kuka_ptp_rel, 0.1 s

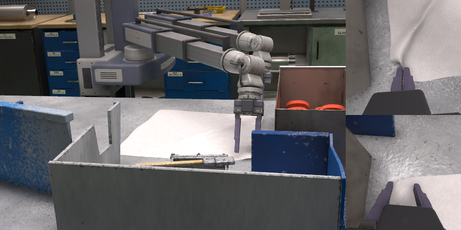R joints 49 212 216 -20 -70 46, 585 -910 25, -2 -46 -89, -100 4 0, 42. L joints -49 209 224 18 -74 -47, 591 -553 18, -3 -40 -92, -100 5 1, 2. Torso joints 528. Camera 700 -2167 550, -24 92 -31, 97 23 -5

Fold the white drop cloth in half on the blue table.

R: PTP_REL {A1 0.58, A2 4.0, A3 3.9, A4 2.59, A5 -1.88, A6 -1.28}
L: GRIP(0.1)
